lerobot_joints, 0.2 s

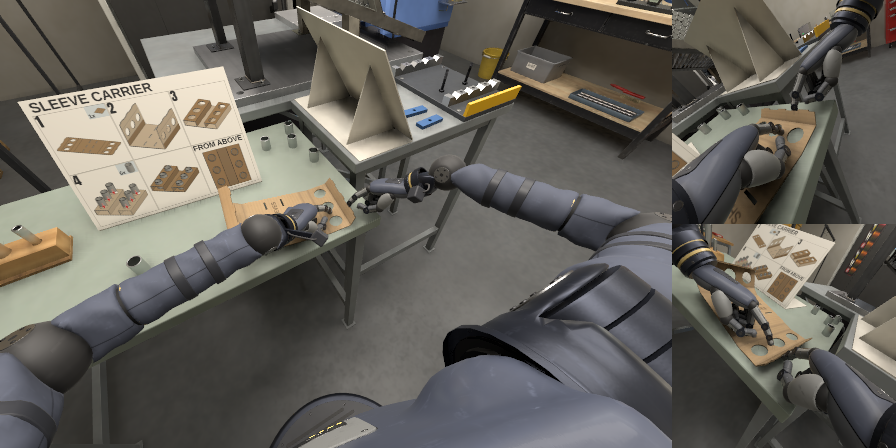R joints 3 72 -16 106 92 -40 -10, 479 -335 4, 1 30 -95, 91 38 13, 0, tips 33 78 95, 30 110 121, 6 41 64, -10 37 59, -22 37 54. L joints 61 7 -86 87 34 -44 52, 501 -194 -8, 1 -30 -95, -72 66 -21, 0, tips 33 -78 95, 29 -114 119, 5 -40 64, -10 -38 59, -22 -37 55. Torso joints 676. Base. Camera 115 -36 533, 56 -31 -77, -48 -88 0
{"right_j1.pos": 2.7, "right_j2.pos": 71.5, "right_j3.pos": -16.2, "right_j4.pos": 105.7, "right_j5.pos": 91.5, "right_j6.pos": -39.9, "right_j7.pos": -10.1, "right_grip.pos": 0, "right_thumb_x.pos": 32.7, "right_thumb_y.pos": 77.9, "right_thumb_z.pos": 94.9, "right_index_x.pos": 30.1, "right_index_y.pos": 109.8, "right_index_z.pos": 121.3, "right_middle_x.pos": 5.5, "right_middle_y.pos": 40.6, "right_middle_z.pos": 63.9, "right_ring_x.pos": -9.9, "right_ring_y.pos": 37.3, "right_ring_z.pos": 59.1, "right_little_x.pos": -22.0, "right_little_y.pos": 37.2, "right_little_z.pos": 54.2, "left_j1.pos": 61.4, "left_j2.pos": 6.7, "left_j3.pos": -86.3, "left_j4.pos": 86.6, "left_j5.pos": 34.3, "left_j6.pos": -43.9, "left_j7.pos": 52.1, "left_grip.pos": 0, "left_thumb_x.pos": 32.7, "left_thumb_y.pos": -78.0, "left_thumb_z.pos": 94.9, "left_index_x.pos": 29.4, "left_index_y.pos": -114.5, "left_index_z.pos": 119.3, "left_middle_x.pos": 5.2, "left_middle_y.pos": -40.4, "left_middle_z.pos": 63.8, "left_ring_x.pos": -9.7, "left_ring_y.pos": -37.6, "left_ring_z.pos": 58.6, "left_little_x.pos": -22.3, "left_little_y.pos": -37.2, "left_little_z.pos": 54.8, "t1.pos": 676.1, "forward.pos": 0.0, "left.pos": 0.0, "turn_left.pos": 0.0}

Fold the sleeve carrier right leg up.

{"right_j1.pos": 3.1, "right_j2.pos": 71.1, "right_j3.pos": -16.1, "right_j4.pos": 105.5, "right_j5.pos": 92.3, "right_j6.pos": -40.2, "right_j7.pos": -11.4, "right_grip.pos": 0, "right_thumb_x.pos": 32.7, "right_thumb_y.pos": 77.9, "right_thumb_z.pos": 94.9, "right_index_x.pos": 35.3, "right_index_y.pos": 113.6, "right_index_z.pos": 119.2, "right_middle_x.pos": 5.5, "right_middle_y.pos": 40.7, "right_middle_z.pos": 63.8, "right_ring_x.pos": -9.8, "right_ring_y.pos": 37.7, "right_ring_z.pos": 58.4, "right_little_x.pos": -21.8, "right_little_y.pos": 37.2, "right_little_z.pos": 54.1, "left_j1.pos": 62.2, "left_j2.pos": 5.4, "left_j3.pos": -87.4, "left_j4.pos": 84.4, "left_j5.pos": 37.4, "left_j6.pos": -45.0, "left_j7.pos": 50.6, "left_grip.pos": 0, "left_thumb_x.pos": 32.7, "left_thumb_y.pos": -77.9, "left_thumb_z.pos": 94.2, "left_index_x.pos": 26.4, "left_index_y.pos": -99.5, "left_index_z.pos": 125.3, "left_middle_x.pos": 5.1, "left_middle_y.pos": -40.4, "left_middle_z.pos": 64.2, "left_ring_x.pos": -9.6, "left_ring_y.pos": -37.1, "left_ring_z.pos": 59.3, "left_little_x.pos": -22.2, "left_little_y.pos": -37.3, "left_little_z.pos": 54.8, "t1.pos": 675.7, "forward.pos": 0.0, "left.pos": 0.0, "turn_left.pos": 0.0}
